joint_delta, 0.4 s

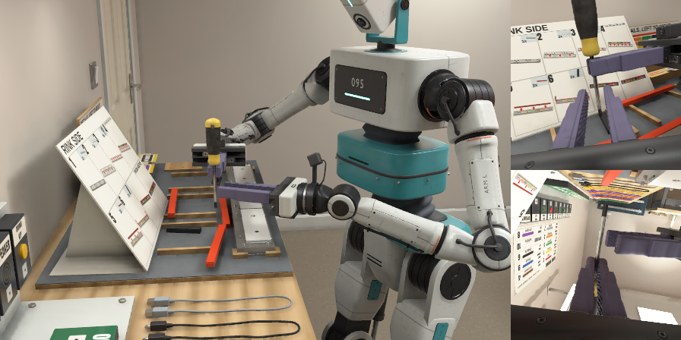R joints 34 48 -50 111 -54 16 111, 512 -18 168, 45 89 0, -89 45 0, 5. L joints 7 30 -33 122 -144 18 -5, 495 9 130, 70 -72 0, -72 -70 0, 24. Torso joints 399. Base. Camera 972 1128 531, -42 -86 -28, -90 44 -1

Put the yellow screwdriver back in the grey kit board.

R514514487509491494508495 L458693524536609374511500 B500500500
